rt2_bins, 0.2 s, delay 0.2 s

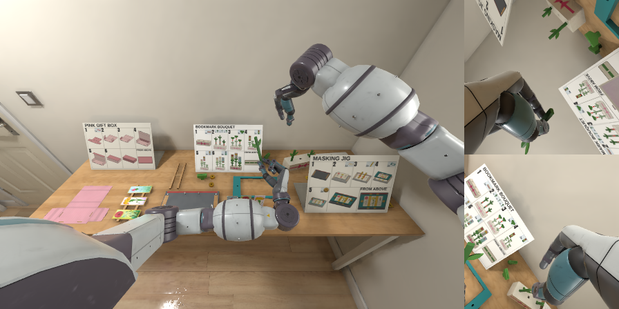R 752 6 427, 14 -26 -96, 82 57 -4, 17, tips 21 32 153, 23 84 155, 9 54 93. L 637 59 251, 51 84 18, -83 54 -13, 0, tips 22 -46 153, 24 -73 155, 9 -56 78. Base. Head 19 42. Camera 113 27 752, 71 24 -66, 33 -95 0

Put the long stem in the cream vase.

0 110 154 131 116 139 152 218 128 128 128 128 128 128 128 128 128 128 128 128 128 128 128 255 128 128 128 128 128 128 128 128 128 128 128 128 128 128
